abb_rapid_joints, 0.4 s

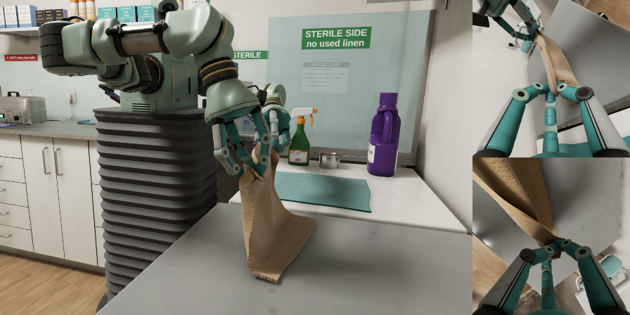R joints 109 77 -104 84 -118 86 -143, 521 -580 1011, 38 -7 -92, 53 -80 27, 7, tips 0 5 144, 7 9 148, -18 0 143. L joints 68 -14 -70 71 71 -48 71, 515 -363 1012, 23 -87 -44, -87 2 -49, 0, tips 0 10 147, 5 -6 146, -4 -4 147. Torso joints 357. Camera 655 -1090 1142, -29 93 -21, 95 30 2
T_ROB_R: MoveAbsJ [108.6,76.8,-104.1,84.4,-118.3,86.3,-143.1], vmax, fine, tool0;
T_ROB_R: g_MoveTo 7.2;
T_ROB_R: Set_thumb [0.0,5.2,143.7];
T_ROB_R: Set_index [7.4,9.1,148.0];
T_ROB_R: Set_middle [-17.8,0.0,143.0];
T_ROB_L: MoveAbsJ [68.2,-13.6,-69.8,70.6,71.3,-47.8,71.2], vmax, fine, tool0;
T_ROB_L: g_MoveTo 0.4;
T_ROB_L: Set_thumb [0.0,10.0,147.5];
T_ROB_L: Set_index [5.4,-6.2,146.5];
T_ROB_L: Set_middle [-4.5,-4.4,147.2];
Set_torso [357.2];

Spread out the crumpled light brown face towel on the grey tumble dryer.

T_ROB_R: MoveAbsJ [103.0,89.1,-104.5,95.3,-113.2,77.1,-141.1], vmax, fine, tool0;
T_ROB_R: g_MoveTo 16.9;
T_ROB_R: Set_thumb [0.0,21.1,131.6];
T_ROB_R: Set_index [-20.3,-11.6,124.0];
T_ROB_R: Set_middle [4.3,-2.8,131.1];
T_ROB_L: MoveAbsJ [64.7,-11.4,-78.3,79.9,67.1,-47.9,61.5], vmax, fine, tool0;
T_ROB_L: g_MoveTo 25.8;
T_ROB_L: Set_thumb [0.0,-14.0,131.9];
T_ROB_L: Set_index [-20.0,11.2,124.9];
T_ROB_L: Set_middle [22.5,12.9,123.6];
Set_torso [358.3];
